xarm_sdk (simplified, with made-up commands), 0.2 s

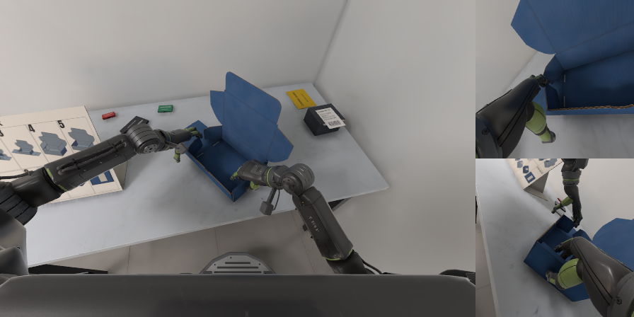R 382 -22 846, 12 17 -98, 58 79 20, 27, tips 17 31 124, 22 94 128, 6 53 123, -13 50 114, -24 49 106. L 509 181 857, 1 -10 -99, -93 37 -4, 96, tips -13 -3 119, 22 -125 110, 4 -126 111, -15 -125 111, -29 -118 91. Base. Head 0 55. Camera 94 1 1417, 57 0 -82, 0 -100 0
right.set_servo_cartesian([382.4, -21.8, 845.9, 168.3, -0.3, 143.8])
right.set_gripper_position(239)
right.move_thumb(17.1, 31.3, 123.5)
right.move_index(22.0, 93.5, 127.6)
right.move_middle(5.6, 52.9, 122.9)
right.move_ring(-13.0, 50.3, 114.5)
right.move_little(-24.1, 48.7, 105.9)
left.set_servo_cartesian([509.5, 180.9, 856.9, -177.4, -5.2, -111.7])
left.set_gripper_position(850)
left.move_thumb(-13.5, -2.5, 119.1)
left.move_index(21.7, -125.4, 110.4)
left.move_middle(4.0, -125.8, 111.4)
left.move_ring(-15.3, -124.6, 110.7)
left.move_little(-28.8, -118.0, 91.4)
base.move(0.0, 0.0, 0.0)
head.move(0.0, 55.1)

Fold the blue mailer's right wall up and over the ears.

right.set_servo_cartesian([382.9, -22.2, 845.5, 168.1, 0.0, 143.3])
right.set_gripper_position(36)
right.move_thumb(15.5, 42.1, 120.8)
right.move_index(23.5, 75.7, 128.9)
right.move_middle(4.4, 45.4, 118.2)
right.move_ring(-11.1, 43.8, 110.8)
right.move_little(-21.5, 43.5, 103.1)
left.set_servo_cartesian([509.1, 180.9, 856.6, -177.5, -5.2, -111.7])
left.move_thumb(-13.0, -2.4, 118.8)
left.move_index(21.4, -123.8, 111.4)
left.move_middle(4.0, -125.7, 111.4)
left.move_ring(-15.2, -124.2, 111.1)
left.move_little(-29.1, -119.1, 90.3)
base.move(-0.1, -0.1, 0.0)
